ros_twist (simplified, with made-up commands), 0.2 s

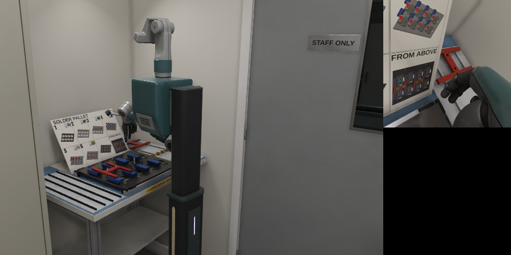R 548 -154 119, 3 1 -100, 70 -71 1, 44, tips 15 17 124, 24 77 126, 7 77 125, -10 40 66, -22 39 60. Base. Camera -973 883 669, 67 -70 -26, -72 -70 2

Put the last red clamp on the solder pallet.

twist: {linear: {x: 0.074, y: -0.231, z: 0.001}, angular: {x: 0.08, y: -0.01, z: -1.28}}
gripper: {position: 0.045}
thumb: {thumb_x: 0.000, thumb_y: 0.000, thumb_z: 0.000}
index: {index_x: 0.000, index_y: 0.000, index_z: 0.000}
middle: {middle_x: 0.000, middle_y: 0.000, middle_z: 0.000}
ring: {ring_x: 0.000, ring_y: 0.000, ring_z: 0.000}
little: {little_x: 0.000, little_y: 0.000, little_z: 0.000}
cmd_vel: {linear: {x: 0.000, y: 0.000}, angular: {z: 0.00}}
